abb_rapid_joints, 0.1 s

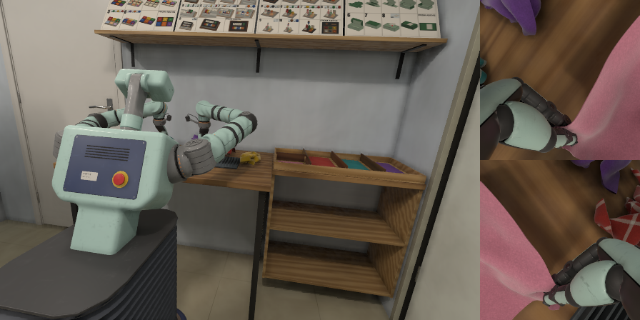R joints 125 58 -79 90 139 -111 92, 581 -109 874, -52 -4 -85, 85 7 -52, 0, tips 12 35 106, 19 42 105, 4 42 107. L joints 112 54 -60 90 138 -128 103, 580 107 870, -51 4 -86, -85 8 52, 0, tips 12 -35 105, 19 -40 105, 6 -40 106. Torso joints 56. Base. Camera -561 -466 1158, 96 13 -27, 15 -99 6
T_ROB_R: MoveAbsJ [125.2,57.8,-79.3,89.9,138.7,-111.2,91.6], vmax, fine, tool0;
T_ROB_R: g_MoveTo 0.0;
T_ROB_R: Set_thumb [11.9,35.1,105.6];
T_ROB_R: Set_index [19.0,42.0,105.5];
T_ROB_R: Set_middle [4.3,42.2,106.8];
T_ROB_L: MoveAbsJ [112.3,53.8,-59.6,90.1,137.6,-128.2,102.8], vmax, fine, tool0;
T_ROB_L: g_MoveTo 0.0;
T_ROB_L: Set_thumb [12.4,-34.7,105.2];
T_ROB_L: Set_index [18.6,-40.1,104.9];
T_ROB_L: Set_middle [6.0,-40.0,105.8];
Set_torso [56.2];
Set_base [0.0,0.0,0.0];

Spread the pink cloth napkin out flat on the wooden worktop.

T_ROB_R: MoveAbsJ [122.8,53.0,-80.1,79.5,140.3,-113.1,86.7], vmax, fine, tool0;
T_ROB_R: g_MoveTo 0.4;
T_ROB_R: Set_thumb [15.2,60.3,95.0];
T_ROB_R: Set_index [15.5,25.8,98.0];
T_ROB_R: Set_middle [4.1,32.7,101.8];
T_ROB_L: MoveAbsJ [111.5,49.2,-60.5,79.5,137.8,-130.1,98.5], vmax, fine, tool0;
T_ROB_L: Set_thumb [15.5,-58.0,95.0];
T_ROB_L: Set_index [15.3,-25.1,97.8];
T_ROB_L: Set_middle [4.4,-33.3,101.8];
